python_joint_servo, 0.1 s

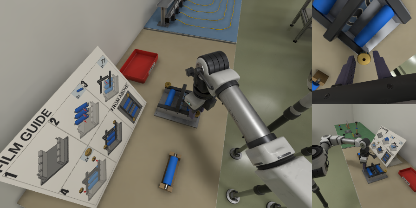R joints -83 87 82 134 86 98 163, 567 98 73, 0 0 -100, -56 -83 0, 37. Torso joints 599. Base. Camera 590 429 576, 22 -52 -82, -94 -33 -4
arm.servo_j([-1.455, 1.518, 1.432, 2.346, 1.508, 1.707, 2.840])
arm.gripper.move(0.037)
torso.move(0.599)
base.move(0.000, 0.000, 0.000)

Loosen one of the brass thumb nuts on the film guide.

arm.servo_j([-1.455, 1.518, 1.433, 2.345, 1.508, 1.707, 2.842])
arm.gripper.move(0.000)
